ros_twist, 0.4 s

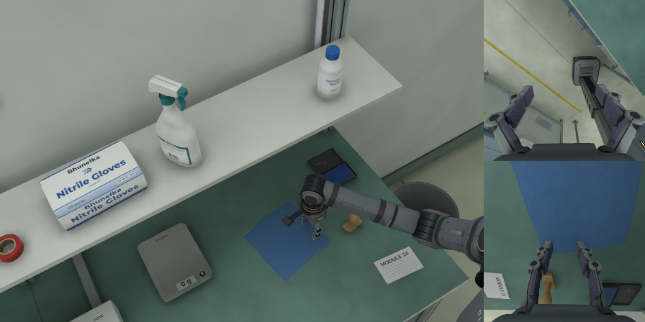R 494 -394 50, 0 0 -100, 70 -71 0, 44. L 402 337 469, 0 0 -100, 0 -100 0, 106. Camera 420 350 1469, 20 -54 -82, -96 -27 -6

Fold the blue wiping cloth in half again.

right_twist: {linear: {x: 0.078, y: 0.060, z: 0.034}, angular: {x: -0.01, y: 0.00, z: -1.13}}
right_gripper: {position: 0.037}
left_twist: {linear: {x: 0.001, y: 0.001, z: 0.000}, angular: {x: 0.00, y: 0.00, z: 0.00}}
left_gripper: {position: 0.106}
